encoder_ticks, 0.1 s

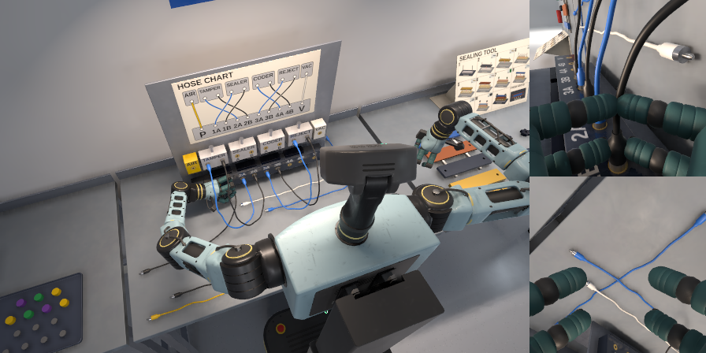R joints 80 110 -78 119 100 -84 -131, 331 -458 222, 10 12 -99, -77 64 0, 40, tips 19 -28 112, 19 28 113, -19 28 112, -19 -28 113. L joints 49 39 -66 51 141 -72 -109, 534 161 68, 3 -93 -38, 3 38 -93, 0, tips 19 6 108, 19 -7 108, -19 -12 107, -19 12 108. Torso joints 789. Base. Camera -204 256 1115, 58 -17 -80, -32 -95 -4
2963,3297,1157,3396,3185,1090,555,40,19,-28,112,19,28,113,-19,28,112,-19,-28,113,2607,2489,1292,2627,3650,1233,803,0,19,6,108,19,-7,108,-19,-12,107,-19,12,108,789,0,0,2048

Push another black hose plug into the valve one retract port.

2962,3296,1157,3395,3185,1090,555,41,19,-28,112,19,28,113,-19,28,112,-19,-28,112,2612,2481,1291,2613,3649,1226,802,20,19,19,108,19,-20,109,-19,-20,109,-19,20,109,789,0,0,2048
